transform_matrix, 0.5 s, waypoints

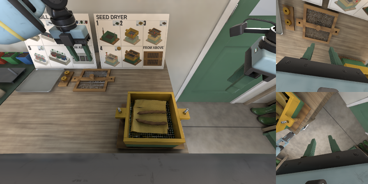R 409 -301 211, 0 1 -100, 83 -56 0, 42. L 582 243 186, 0 0 -100, 0 -100 0, 48. Base. Head 0 54. Camera 204 0 448, 59 0 -81, 0 -100 0
right matrix: 0.564 0.826 0.000 0.409 0.825 -0.564 0.008 -0.301 0.007 -0.004 -1.000 0.211; gripper: 0.042
left matrix: 1.000 0.001 -0.004 0.582 0.001 -1.000 0.000 0.243 -0.004 0.000 -1.000 0.186; gripper: 0.048
base: 0.000 0.000 0.000
head: 0.001 0.942

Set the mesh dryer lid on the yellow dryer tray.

right matrix: 0.515 0.857 -0.001 0.411 0.857 -0.515 0.003 -0.310 0.002 -0.002 -1.000 0.213
left matrix: 1.000 0.008 0.005 0.621 0.008 -1.000 0.000 0.272 0.005 0.000 -1.000 0.124
